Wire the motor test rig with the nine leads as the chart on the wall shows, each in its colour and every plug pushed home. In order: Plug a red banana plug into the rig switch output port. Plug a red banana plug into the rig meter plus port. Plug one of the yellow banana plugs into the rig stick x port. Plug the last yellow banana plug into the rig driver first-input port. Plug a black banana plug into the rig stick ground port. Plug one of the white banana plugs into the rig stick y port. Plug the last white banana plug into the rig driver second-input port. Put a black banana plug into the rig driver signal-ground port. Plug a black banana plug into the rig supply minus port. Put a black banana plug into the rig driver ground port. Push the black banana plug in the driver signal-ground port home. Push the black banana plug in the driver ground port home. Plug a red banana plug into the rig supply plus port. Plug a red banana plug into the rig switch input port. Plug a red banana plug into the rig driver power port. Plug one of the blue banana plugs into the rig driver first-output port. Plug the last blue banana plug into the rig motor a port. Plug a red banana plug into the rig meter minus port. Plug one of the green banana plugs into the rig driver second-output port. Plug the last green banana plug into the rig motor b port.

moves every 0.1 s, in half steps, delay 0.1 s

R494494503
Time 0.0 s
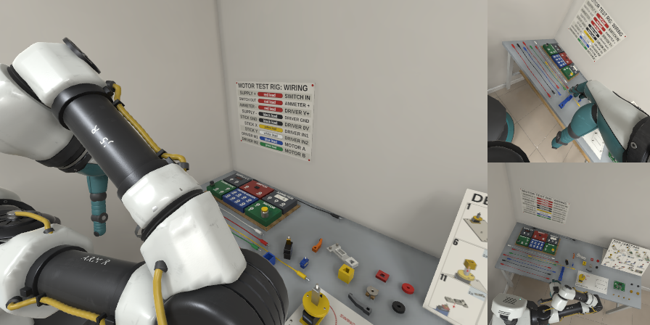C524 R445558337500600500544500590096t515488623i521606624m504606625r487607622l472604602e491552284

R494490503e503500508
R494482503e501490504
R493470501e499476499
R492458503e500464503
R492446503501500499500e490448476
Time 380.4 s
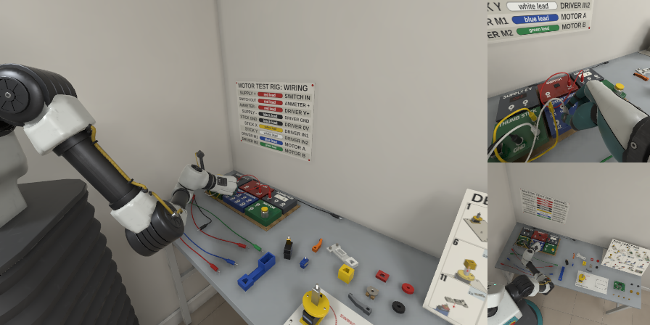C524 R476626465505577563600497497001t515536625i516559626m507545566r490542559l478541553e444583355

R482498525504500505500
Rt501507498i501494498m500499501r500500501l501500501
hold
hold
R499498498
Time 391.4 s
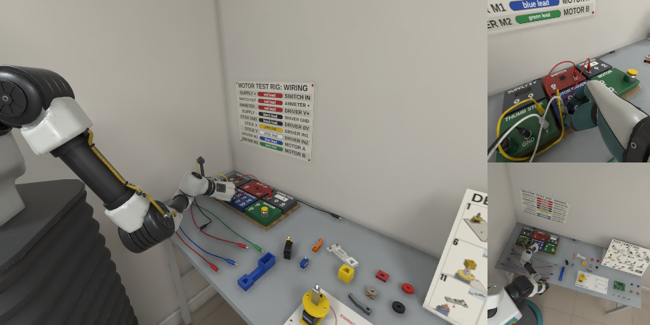C524 R474633470502574567600500497000t518536624i516555625m507545563r490543556l478542551e437586361

R499492498t497489500i499514501m499499506r500498508l501498505
R497476484502502496500t498488501i499515501
R492460468502504493500i499509501m500500502r500499505
R482454453496514495500t500497500i500502500m500500502r500500502l500500502
R475460446488526502500m500500502
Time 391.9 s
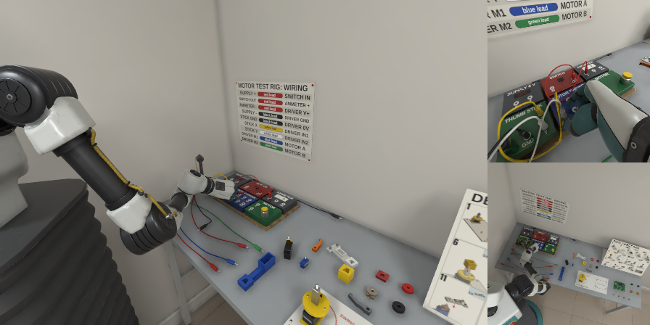C524 R473629467505575566600498495018t515524625i515570625m506544570r490541565l478540557e439585357

R469474445482532507500t500501500i500499500m500500502r500500501l500500502
R467486450478532510500m500500502
R465494454476532512500m500500502
R464500452474532513500m500500502l501499501
R462504453474532513500
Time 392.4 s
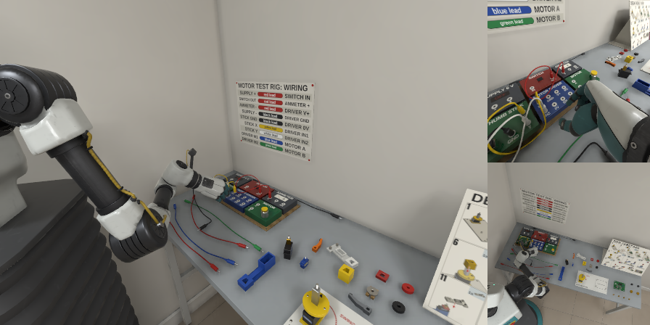C524 R467624454515584553596501472018t515524624i515570626m506544573r490540566l478540559e433587355

R464506455474530513500m500500501
R463508458473530514500
R464510455473528514500
R462512453472528513500
R463516450473526511500
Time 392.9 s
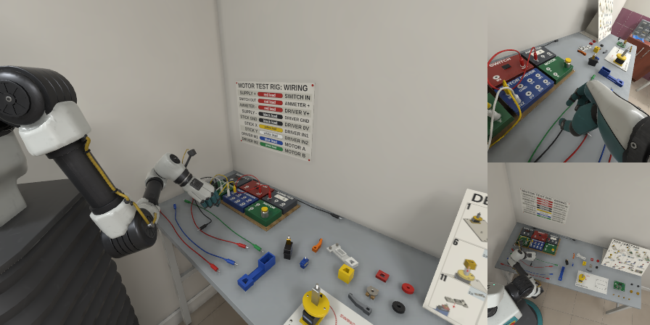C524 R458627440515595528584503447018t515524625i515570626m506544574r490540566l479539560e423590361

R468524457479520509500
R475528466486512508500
R485520481
hold
hold
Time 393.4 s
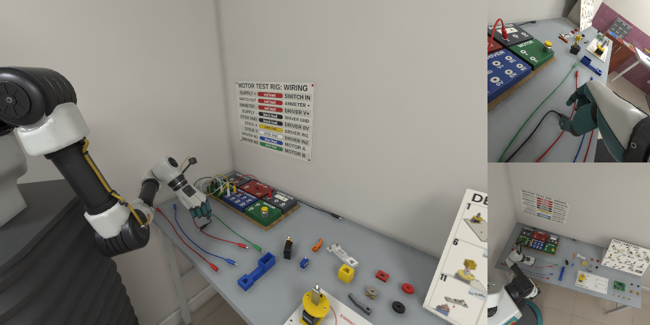C524 R452632432511598514577500437018t515524625i515570626m506544574r490540566l479539560e420591362

hold
hold
R495512494t500505500i500494500
R491526489497502500500
R490536485497504500500t500505500i500494500
R491534489t500505500i500494500
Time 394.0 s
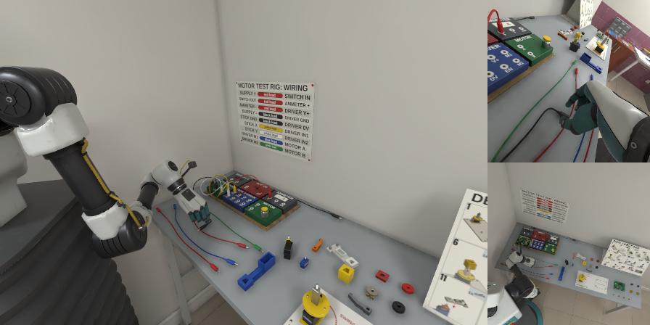C524 R451636430511599513577500436011t515528625i515565626m506544574r490540566l479539560e419591361

R494530492500502500500t500504500i501494500
R495524497t500505500i501494500
R497516500t500505500i501494500
R498512501t499505500i500494500
Rt500501500i500496499
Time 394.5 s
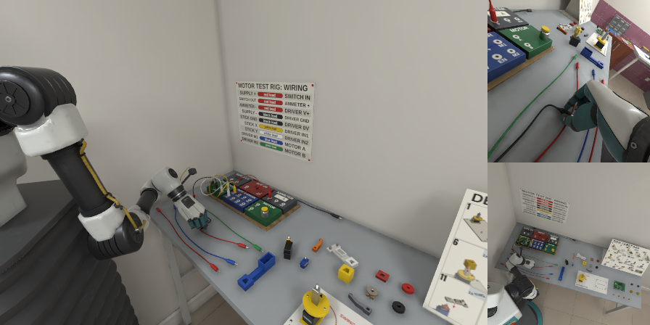C524 R450642429511599513576500435002t515534625i516558626m506544574r490540566l479539560e417591360

Rt501506498i501493497m500500499r500500498l500500499
R499508498t501509497i501490496m500500497r500500497l500500497
R499504498l501500497
R499502498t501510497i502490497m500500497r500500497
Rm500500497r500500497l501501498
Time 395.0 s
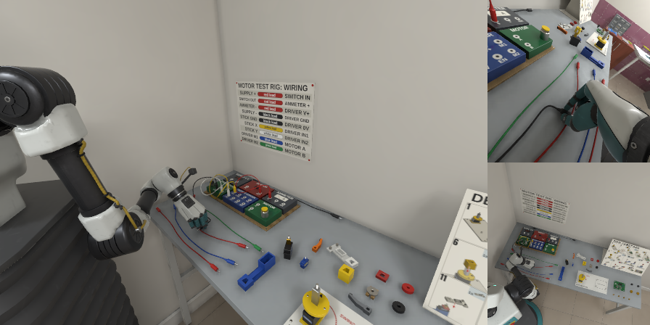C524 R450642429511599513576500435001t515534624i516556626m506544571r490540564l479539557e417591360

hold
Rm500500497r500500497l500500498
Rm500500497l500500498
R502502499494494502500
R506502498488482507500m500500497r500501497l500501498
R509500495482472512500
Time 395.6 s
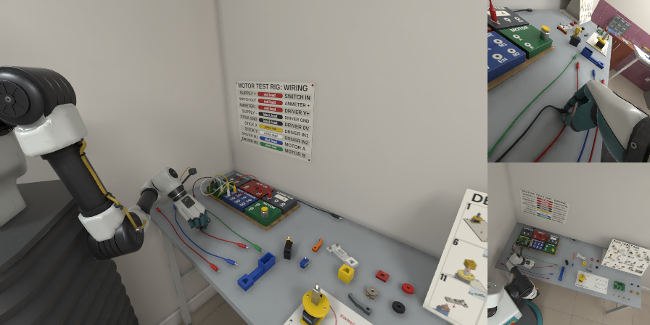C524 R451642429510599512577500436000t515535624i517556626m506544567r490540560l479540554e417591360

R510500497478468515500m500500497l500501498
R510502497477468513500
R510502500476468512500i501492497m500501498r500501499l500501499
R510502500475466510500
R510502500475466510500
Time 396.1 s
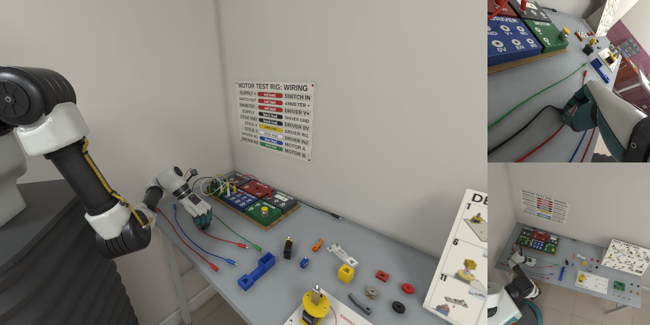C524 R453642428499600497590500457000t515534624i517555625m506544563r490541557l478541551e422590361

R510502500473466509500t502510497r499501499
R510504500472468507500
R508504501473468504500
R507504502474468503500
R508504504474466503500t503511497i501494498r500501500
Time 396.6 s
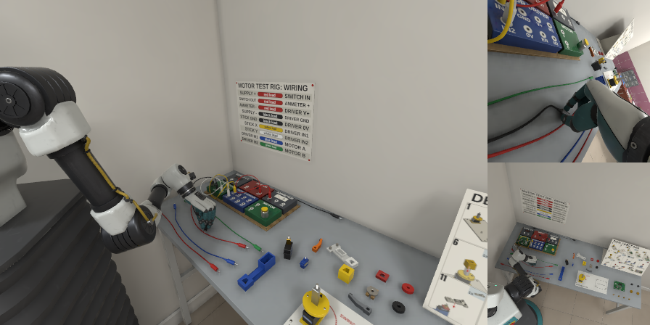C524 R455642428496597475598500483001t514534624i517554625m506545562r490542556l478542551e424590364

R508504504473466501500
R508504504472468500500
R505504503473468499500
R505506503475466497500
R504506505473466496500
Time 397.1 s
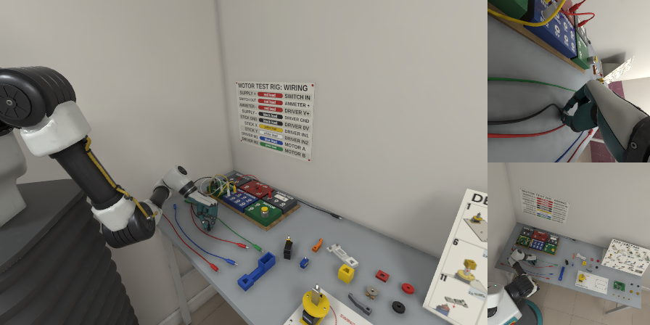C524 R457642428505589454600500509001t515534624i517554625m506545562r490543556l478542551e421590368

R504506505472468494500
R504506505471470493500
R502506506470478491500
R499508506467488488500
R498508504471496490500
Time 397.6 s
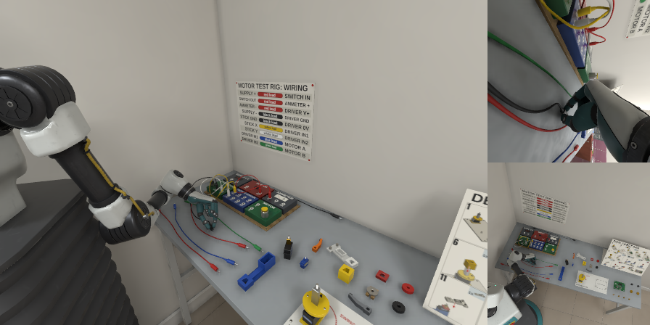C524 R459642429522575438594500534001t514534624i517554625m506545562r490543556l478542551e417590372

R498510501482498494500
R499510498
R497510497
R497508497t505511497i501495498
R497504497
